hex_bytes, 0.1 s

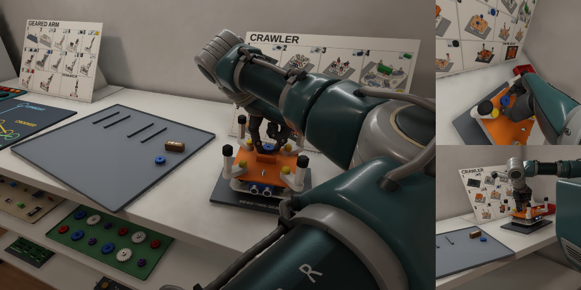R 107 298 474, 1 100 1, 99 -1 15, 12, tips 15 28 124, 15 65 125, 7 45 62, -10 43 56, -22 42 51. Camera 377, -1 53 85, 100 1 0

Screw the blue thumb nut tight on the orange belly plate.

8088087F08137EB5D5E0A800800800800800800800800800800800800800800800
